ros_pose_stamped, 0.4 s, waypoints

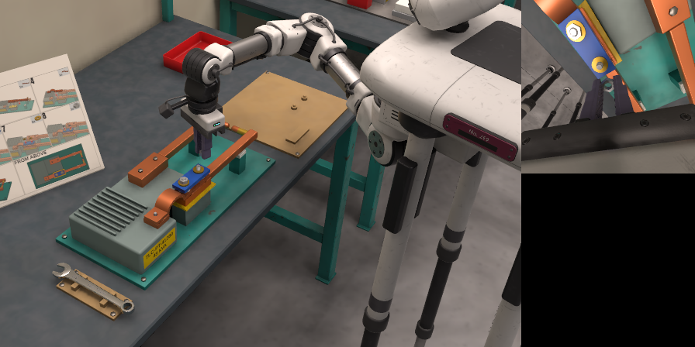R 588 255 1016, -1 0 -100, 99 -17 -1, 16. Base. Camera -383 1175 2044, 51 -59 -63, -73 -68 5
pose: {position: {x: 0.5877, y: 0.2551, z: 1.0155}, orientation: {x: -0.765, y: -0.644, z: 0.004, w: 0.002}}
gripper: {position: 0.0162}
base: {forward: 0.0000, left: 0.0000, turn_left: 0.000}

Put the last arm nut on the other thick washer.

pose: {position: {x: 0.5814, y: 0.2752, z: 1.0153}, orientation: {x: -0.750, y: -0.662, z: -0.001, w: 0.001}}
gripper: {position: 0.0000}
base: {forward: 0.0001, left: 0.0000, turn_left: 0.000}
